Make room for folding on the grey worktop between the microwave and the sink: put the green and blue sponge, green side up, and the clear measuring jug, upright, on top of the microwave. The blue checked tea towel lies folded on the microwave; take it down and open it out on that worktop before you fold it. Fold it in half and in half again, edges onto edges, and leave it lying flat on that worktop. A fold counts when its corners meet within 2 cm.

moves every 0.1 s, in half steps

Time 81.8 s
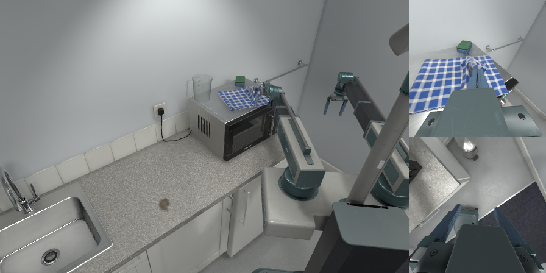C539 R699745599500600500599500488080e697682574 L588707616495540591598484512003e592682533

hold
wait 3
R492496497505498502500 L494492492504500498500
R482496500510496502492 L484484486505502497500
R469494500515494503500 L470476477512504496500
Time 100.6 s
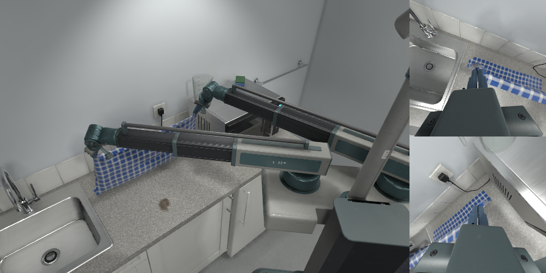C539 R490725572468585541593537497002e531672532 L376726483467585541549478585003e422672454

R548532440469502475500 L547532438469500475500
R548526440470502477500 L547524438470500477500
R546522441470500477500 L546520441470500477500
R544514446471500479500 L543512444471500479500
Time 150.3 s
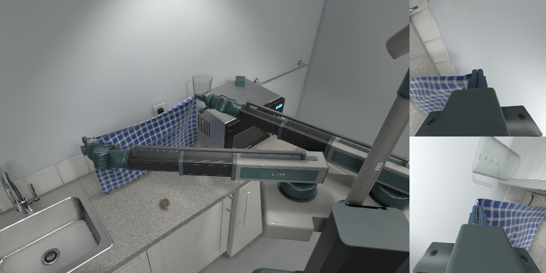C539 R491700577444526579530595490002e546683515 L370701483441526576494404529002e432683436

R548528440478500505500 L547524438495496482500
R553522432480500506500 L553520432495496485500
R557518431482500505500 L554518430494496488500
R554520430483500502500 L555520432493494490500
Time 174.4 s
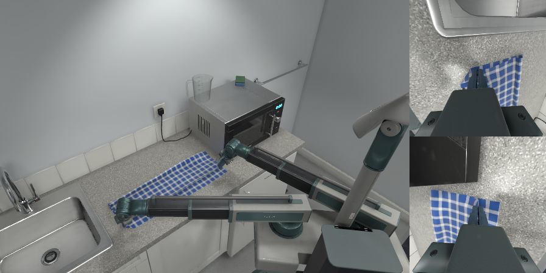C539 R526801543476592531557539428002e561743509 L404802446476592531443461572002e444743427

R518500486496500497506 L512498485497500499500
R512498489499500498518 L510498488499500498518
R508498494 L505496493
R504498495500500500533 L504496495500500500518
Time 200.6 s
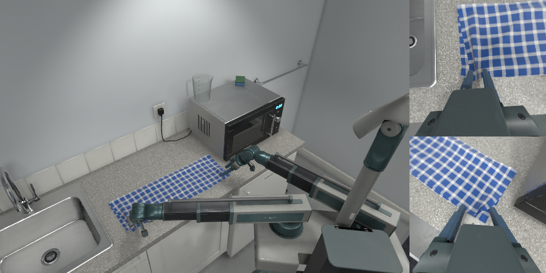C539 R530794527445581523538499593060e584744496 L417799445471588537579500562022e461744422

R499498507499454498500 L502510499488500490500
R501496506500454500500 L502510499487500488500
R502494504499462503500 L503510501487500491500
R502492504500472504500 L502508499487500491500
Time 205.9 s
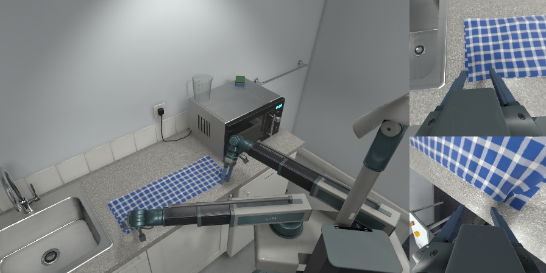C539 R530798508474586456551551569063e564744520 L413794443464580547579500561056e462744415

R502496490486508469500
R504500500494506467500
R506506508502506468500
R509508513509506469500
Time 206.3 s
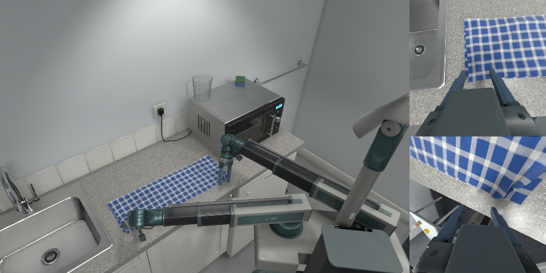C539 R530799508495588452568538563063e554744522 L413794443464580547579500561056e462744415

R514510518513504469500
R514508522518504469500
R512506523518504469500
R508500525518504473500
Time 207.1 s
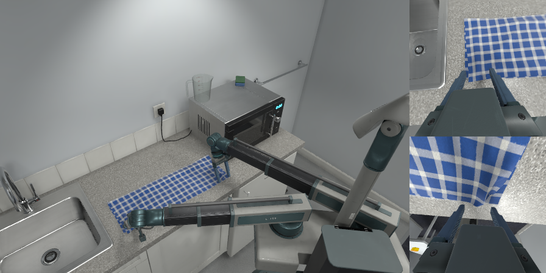C539 R530801519525592469578499562063e536744524 L413794443464580547579500561056e462744415

R484496522501500502488
R492496511
R497496504
R500496500500500500497
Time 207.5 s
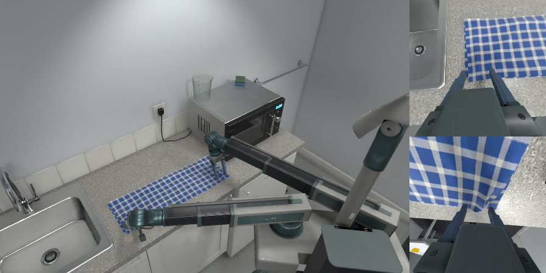C539 R528802522525592469578500562051e533744527 L413794443464580547579500561056e462744415

hold
hold
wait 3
R499496498500500500496
R499496498500500500490
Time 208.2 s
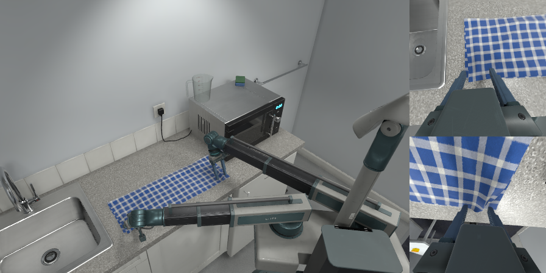C539 R527801522525592469578499562048e533744527 L413794443464580547579500561056e462744415

R499496498
R498496496
R498496496501500502500
hold
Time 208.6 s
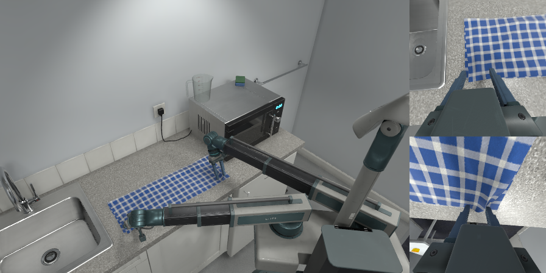C539 R527802522525592469578500562038e532744527 L413794443464580547579500561056e462744415

R503498501503500501500
R503500501504500503500
R502502499507500505500
R502504499511500508500
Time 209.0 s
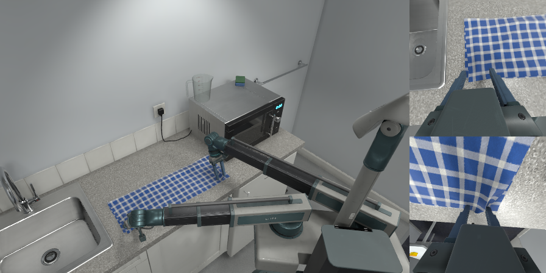C539 R527803522522594473578499562038e534744525 L413794443464580547579500561056e462744415

R501504497511500508500
R502504499509500509500
R501502502507500505500
R503498501504500503500
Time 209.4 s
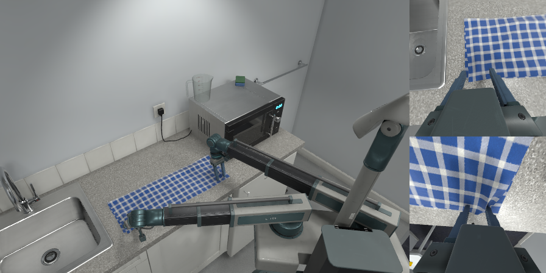C539 R527804522518596479578499562038e537744521 L413794443464580547579500561056e462744415

R502498499
R502496499501500502500
hold
R502496499
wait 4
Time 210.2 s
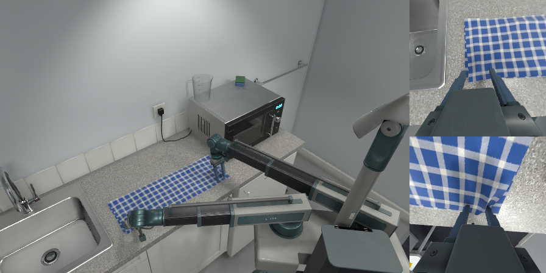C539 R527804522517596479578500562038e537744521 L413794443464580547579500561056e462744415

R502496499503502501500
R502498499503504501504
R504496500501506502500
R506496499501510502508
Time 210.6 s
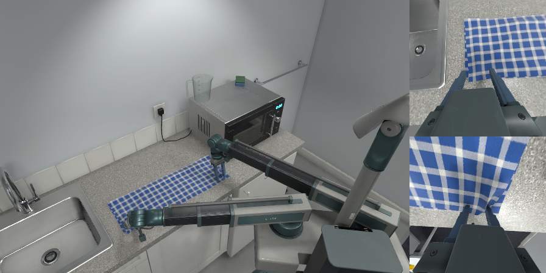C539 R527804522516597480580499560038e538744520 L413794443464580547579500561056e462744415

R506496499500514500500
R507496501500514500512
R507496501500514500500
R506496499500514500505
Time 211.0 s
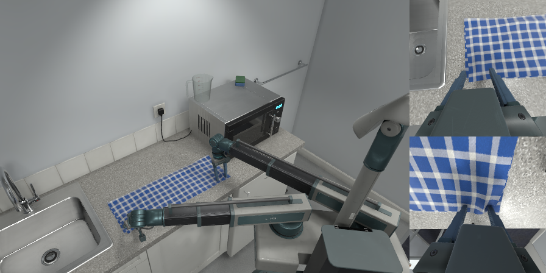C539 R528804522514597478586499551050e540744521 L413794443464580547579500561056e462744415

R508496498500512500500
R508496498500512500505
R507496501500510500500
R506496499500510500505
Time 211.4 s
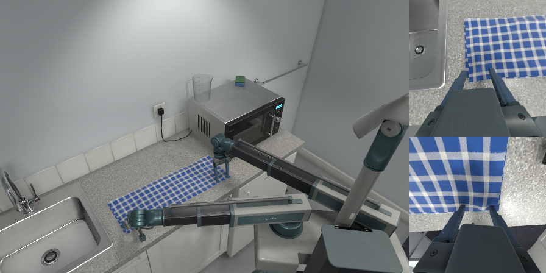C539 R529804522512597477590499544060e542744522 L413794443464580547579500561056e462744415

R508496498500510500500
R509496500501508502504
R507496501500508500500
R506496499500508500500
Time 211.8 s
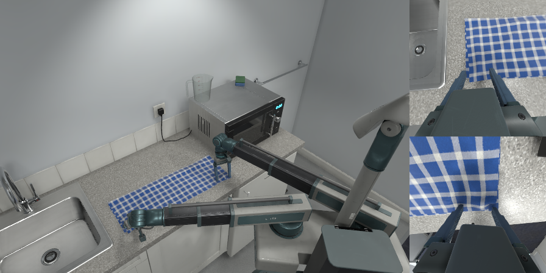C539 R530804522510596476593499537069e544744522 L413794443464580547579500561056e462744415

hold
hold
hold
R503494501497500499500
R503488501489500497500
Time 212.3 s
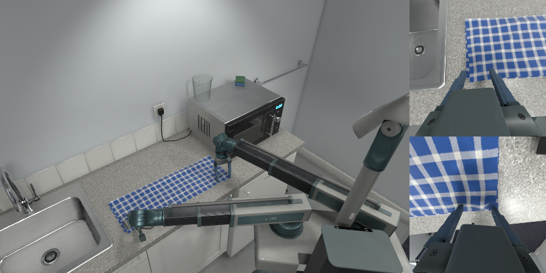C539 R531804521510596476593500536069e545744522 L413794443464580547579500561056e462744415

R503484501484500495500
R500484500486500494500
R500484500488500495500
R502488499492500497500
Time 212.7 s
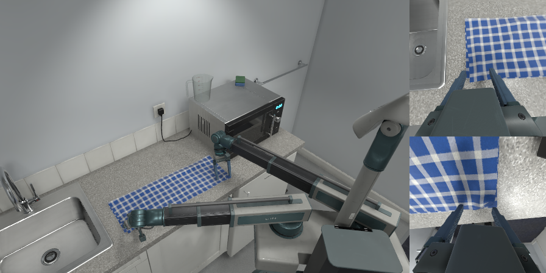C539 R530802522514593466593499536069e542744529 L413794443464580547579500561056e462744415

hold
hold
hold
R498496505500494500500 L505500511496500497496
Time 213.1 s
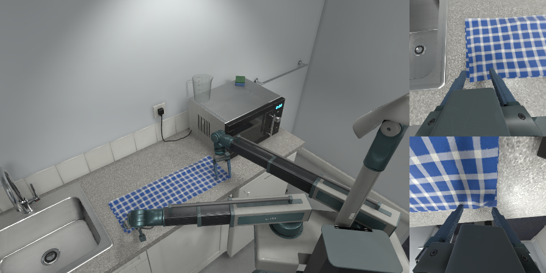C539 R531801522515592463593500536069e542744530 L413795443464581547579500561056e462744415

R497496511500488500503 L510504524495500494489
R492496515499484498500 L515508535492500493500
R489494517499480498500 L516512537489500492488
R482496518500480500500 L512514528487500491500
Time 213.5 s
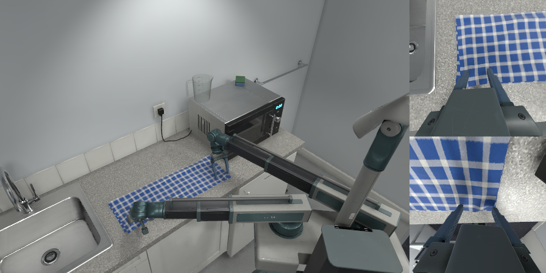C539 R528801526520591465588499548072e537744532 L416798450469586541579500561044e462744424

R477498516501484502500 L506514512486500489500
R477498512504486503500 L505514504485500488500
R480500510506488504500 L503512501485500488500
R488504506507492505500 L502510499486500489500
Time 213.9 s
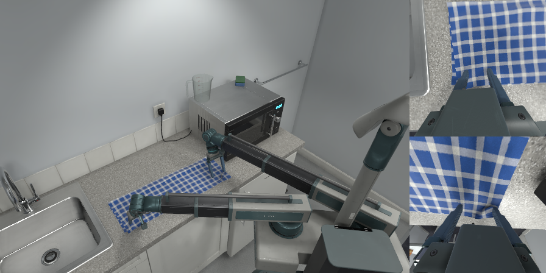C539 R523802528522593469583499556072e531743533 L416801452476592532579500561044e458743431

R495506503510498506500 L502508499487500491500
R500506500511500508500 L502506499488500490500
R502504499511500508500 L502504499488500490500
R501502497508500507500 L502502499493500495500
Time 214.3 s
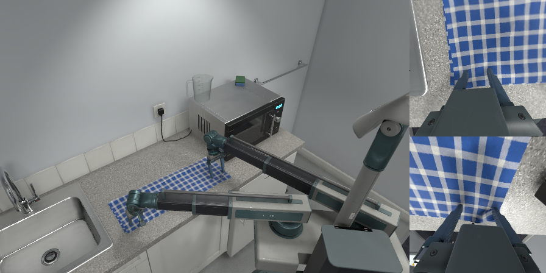C539 R522804528517596477582499557072e533744529 L416804452483596522579500561044e453744436

R503500496505500504500 L501498497496500497503
R505498488503502501500 L501496493497500499500
R506496481 L499496489497502499505
R508496476500502500500 L498496483500504500500
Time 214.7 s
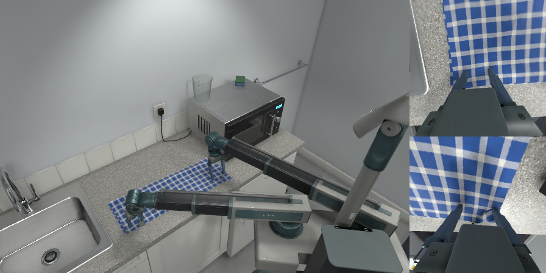C539 R523804526516596479583499556072e534744525 L416804450484597521579500561049e452744436

R508496471500504500497 L496496479
R508496467 L498496479500504500500
R510496463500504500500 L500496478500504500500
R511496461500506500508 L499496476500504500500
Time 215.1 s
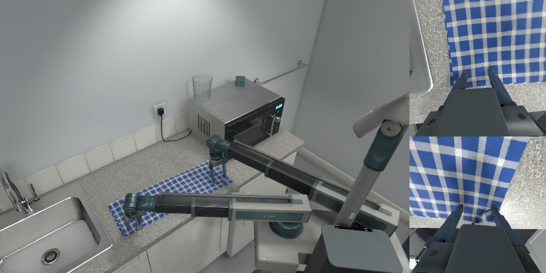C539 R525804518515596478584499554069e537744519 L416804445485596521581500558049e451744432

R512496458 L499496476500504500500
R511496456501504502500 L499496476500506500500
R511496456501506502500 L501496475
R512496458498506501500 L501496475500504500500
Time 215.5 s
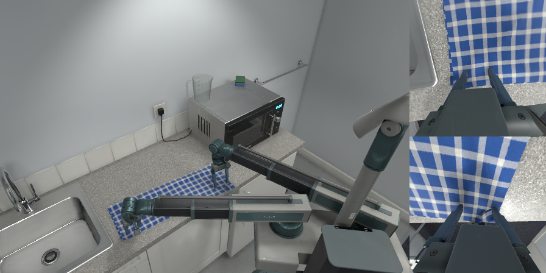C539 R527804509514597478586499550070e540743510 L415804440486597522583500556049e450743427

R511496461 L500496478500506500500
R510496466500504500500 L500496482
R507496474 L502494486503502501500
R506494486496502497500 L503490492507502505500
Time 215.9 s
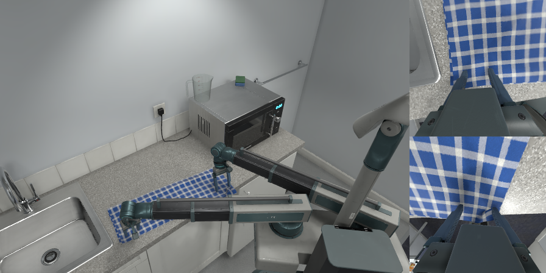C539 R529804503513597478587499549070e543743504 L415804437486596523585499553049e450743423

R504492494494500496500 L503486496511500508500
R503490501491500496500 L502480499517500511500
R501490502489500497500 L502474499522500513500
R503488501488500495500 L502470499523500515500
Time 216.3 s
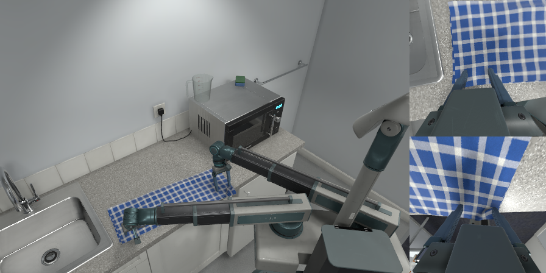C539 R529803502517594471587500548070e541743507 L415800436477590537585500553049e454743417

R502488499490500494500 L502468499523500515500
R500490500493500495500 L503472501519500511500
R502492499494500496500 L502478499513500509500
R502494499 L502484499507500505500
